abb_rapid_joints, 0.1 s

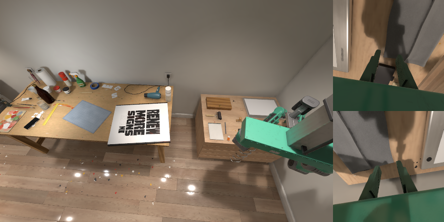R joints 5 15 56 36 127 133 15, 582 -305 696, 3 -7 -100, 94 34 0, 40. L joints -34 36 21 52 133 134 95, 518 -129 696, 3 -7 -100, -94 -34 0, 40. Torso joints 54. Base. Camera -625 599 2040, 55 24 -80, 37 -93 -2
T_ROB_R: MoveAbsJ [5.2,14.7,56.4,36.0,127.2,132.8,15.0], vmax, fine, tool0;
T_ROB_R: g_MoveTo 40.3;
T_ROB_L: MoveAbsJ [-34.3,36.0,21.0,52.2,132.7,134.2,95.2], vmax, fine, tool0;
T_ROB_L: g_MoveTo 39.7;
Set_torso [54.0];
Set_base [0.0,0.0,0.0];

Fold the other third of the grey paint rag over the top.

T_ROB_R: MoveAbsJ [5.0,15.1,52.2,35.0,132.3,125.1,20.0], vmax, fine, tool0;
T_ROB_L: MoveAbsJ [-34.0,35.1,19.6,49.5,138.2,125.6,100.8], vmax, fine, tool0;
Set_torso [53.2];
Set_base [-0.1,0.0,0.0];
